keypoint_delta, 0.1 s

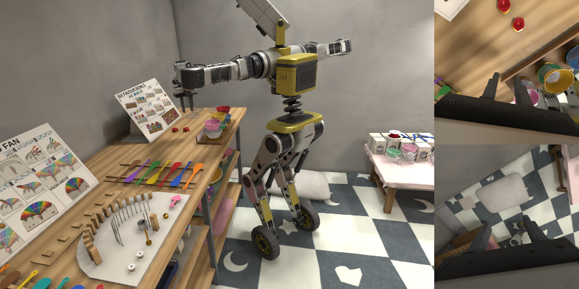R 590 486 1856, 0 100 0, 88 0 -48, 68. L -186 386 1269, 0 100 0, 90 0 43, 32. Base. Camera 552, -4 43 90, 100 9 0

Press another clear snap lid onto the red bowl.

R500500500500500499500500499 L500500499 B492499565
